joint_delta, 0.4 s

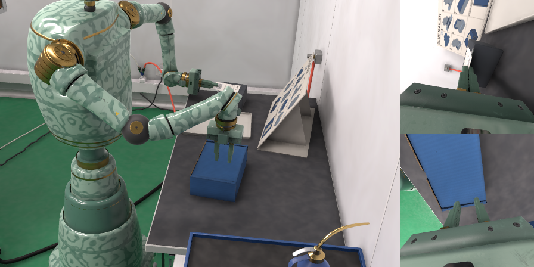R joints 59 8 -42 68 94 -139 -4, 548 -115 994, -1 0 -100, 100 7 -1, 32. L joints 45 81 -121 92 -52 -92 108, 341 538 928, 100 5 -7, -7 -1 -100, 0. Torso joints 414. Base. Camera 864 -1487 1912, -24 83 -51, 96 29 3

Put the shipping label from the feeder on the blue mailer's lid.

R499503500506504497504500 L537577514592452569442500 B500500500
